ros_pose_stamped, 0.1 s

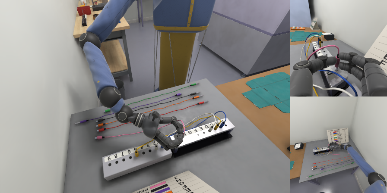R 885 39 125, 11 96 -26, 99 -10 4, 4, tips 0 -16 160, 15 9 160, -15 11 161. Base. Camera 1154 -40 652, -66 -17 -73, -19 98 -5
pose: {position: {x: 0.8849, y: 0.0386, z: 0.1249}, orientation: {x: -0.582, y: -0.540, z: -0.463, w: 0.395}}
gripper: {position: 0.0039}
thumb: {thumb_x: 0.0000, thumb_y: -0.0165, thumb_z: 0.1597}
index: {index_x: 0.0152, index_y: 0.0091, index_z: 0.1595}
middle: {middle_x: -0.0152, middle_y: 0.0107, middle_z: 0.1613}
base: {forward: 0.0000, left: 0.0000, turn_left: 0.000}

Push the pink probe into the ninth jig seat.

pose: {position: {x: 0.8849, y: 0.0386, z: 0.1155}, orientation: {x: -0.582, y: -0.541, z: -0.462, w: 0.394}}
gripper: {position: 0.0000}
thumb: {thumb_x: 0.0000, thumb_y: -0.0058, thumb_z: 0.1533}
index: {index_x: 0.0152, index_y: 0.0030, index_z: 0.1565}
middle: {middle_x: -0.0152, middle_y: 0.0009, middle_z: 0.1561}
